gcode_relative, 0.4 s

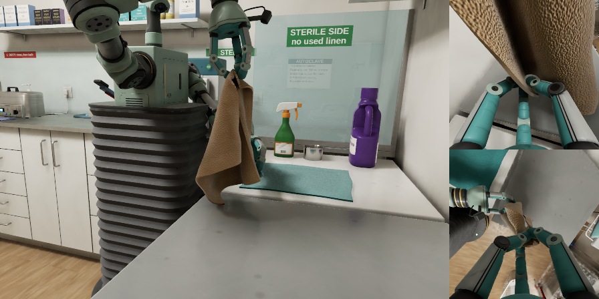R 469 -411 1165, 26 -9 -96, -1 -100 9, 7, tips 0 5 144, 7 9 148, -18 1 143. L 509 -378 940, 39 -89 -24, -91 -40 0, 5, tips 0 12 148, 9 -6 148, -7 -5 149. Camera 655 -1090 1142, -29 93 -21, 95 30 2

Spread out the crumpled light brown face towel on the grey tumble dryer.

T1 G91 G1 X0.0 Y0.0 Z0.0 A0.0 B0.0 C0.0 S16.9
T2 G91 G1 X0.0 Y0.0 Z0.0 A0.0 B0.0 C0.0 S22.9
T2 M100 (thumb) 0.0 -22.5 -15.0
T2 M100 (index) -28.4 16.0 -21.1
T2 M100 (middle) 24.2 13.2 -22.8
